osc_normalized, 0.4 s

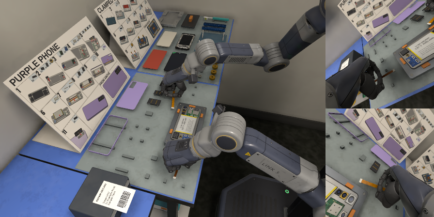R 533 -124 14, 0 0 -100, 100 5 0, 0, tips 18 40 105, 20 51 107, 7 45 64, -10 42 57, -22 42 52. L 430 176 31, 0 0 -100, -100 -3 0, 0, tips 18 -39 106, 20 -50 108, 7 -45 64, -10 -42 57, -22 -41 52. Base. Camera 346 537 636, 23 -67 -71, -95 -30 -3

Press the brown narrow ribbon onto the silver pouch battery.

[-0.004, -0.012, -0.081, 0.000, 0.000, 0.000, 1.00, 0.000, 0.000, 0.000, 0.000, 0.000, 0.000, 0.000, 0.000, 0.000, 0.000, 0.000, 0.000, 0.000, 0.000, 0.000, 0.000, 0.000, 0.000, 0.000, 0.000, 0.000, 1.00, 0.000, 0.000, 0.000, 0.000, 0.000, 0.000, 0.000, 0.000, 0.000, 0.000, 0.000, 0.000, 0.000, 0.000, 0.000, 0.000, 0.000, 0.000]
